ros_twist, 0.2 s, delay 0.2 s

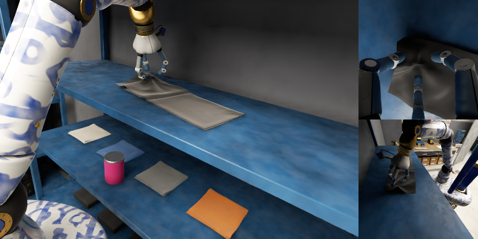R 307 521 1269, 16 38 -91, 40 -87 -29, 55, tips 0 -36 147, 30 18 147, -30 17 147. Camera 295 -276 1424, 15 91 -39, 99 -13 10

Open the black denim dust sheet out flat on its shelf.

twist: {linear: {x: 0.027, y: -0.053, z: 0.019}, angular: {x: 0.02, y: -0.22, z: 0.32}}
gripper: {position: 0.100}
thumb: {thumb_x: 0.000, thumb_y: -0.017, thumb_z: 0.000}
index: {index_x: 0.015, index_y: 0.008, index_z: 0.000}
middle: {middle_x: -0.015, middle_y: 0.009, middle_z: 0.000}
